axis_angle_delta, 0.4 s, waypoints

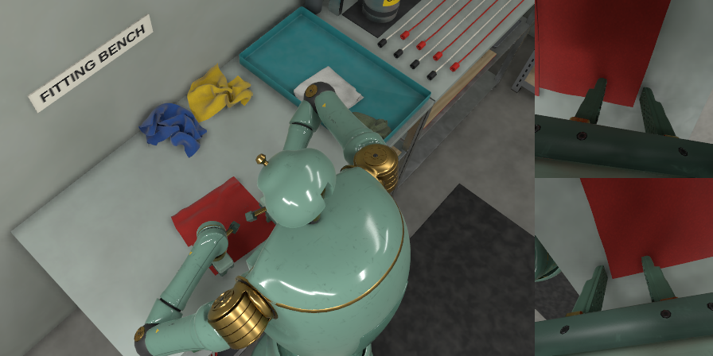R 313 -107 773, 3 2 -100, 98 -17 2, 45. L 352 102 773, 2 -2 -100, -99 17 -3, 44. Base. Camera -143 450 2330, 33 -37 -87, -74 -67 1

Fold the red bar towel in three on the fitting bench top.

right position: 0.6 -0.1 -0.2; rotation: -0.10 0.75 0.65 0.3; gripper: 4.0
left position: 0.6 -0.1 -0.2; rotation: -0.21 0.98 -0.07 0.5; gripper: 3.9
base: 0.0 0.0 0.0
